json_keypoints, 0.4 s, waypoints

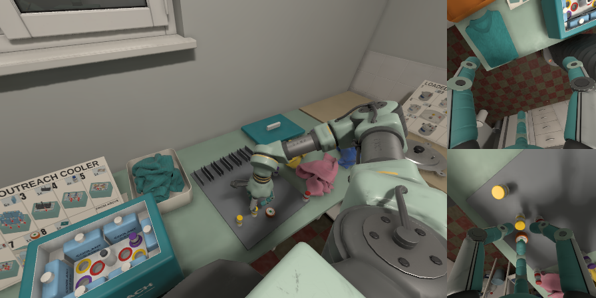R 338 -406 91, 0 0 -100, 41 -91 0, 33, tips 0 -24 146, 21 12 146, -22 12 146. L 412 465 542, 0 0 -100, 0 -100 0, 142, tips 0 82 147, 71 -41 147, -71 -41 147. Base. Head -38 41. Camera 91 -52 730, 59 -46 -66, -62 -79 0
{"right": {"points": [338.0, -406.6, 211.5, 327.1, -382.3, 91.6, 348.6, -430.5, 91.4], "thumb": [0.0, -24.0, 145.9], "index": [21.2, 12.4, 146.4], "middle": [-21.5, 11.7, 146.4]}, "left": {"points": [412.1, 464.7, 661.7, 411.8, 383.6, 541.8, 411.8, 545.7, 541.6], "thumb": [0.0, 82.0, 146.6], "index": [71.1, -41.0, 146.5], "middle": [-71.1, -41.0, 146.5]}, "base": [0.0, 0.0, 0.000], "head": [-0.665, 0.720]}

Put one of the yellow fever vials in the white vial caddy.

{"right": {"points": [337.3, -404.0, 191.2, 327.0, -381.0, 71.3, 347.2, -426.3, 71.1], "thumb": [0.0, -25.3, 146.1], "index": [21.2, 11.4, 146.4], "middle": [-20.4, 11.8, 146.4]}, "left": {"points": [411.8, 465.2, 661.6, 411.7, 384.1, 541.7, 411.7, 546.2, 541.5]}, "base": [0.2, 0.1, 0.000], "head": [-0.662, 0.720]}
